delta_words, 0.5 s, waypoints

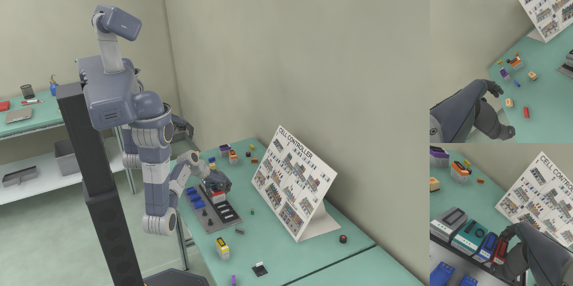R -74 924 1226, 0 100 1, 92 0 38, 50, tips 15 12 124, 23 78 125, 6 78 125, -10 43 56, -22 42 51. L -245 835 1578, 0 100 0, -95 0 -30, 74, tips 15 -2 124, 24 -91 125, 6 -91 125, -10 -40 66, -21 -40 59. Base. Camera 986, -5 49 87, 100 9 0

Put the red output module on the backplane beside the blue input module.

R down 17 near 3 tipaway 0 close 15t502531494i499485497m500487497r500500500l501500500 L right 0 tipaway 0 open 1t500501500i500500500m500500500r500500499l500500500 B500500500
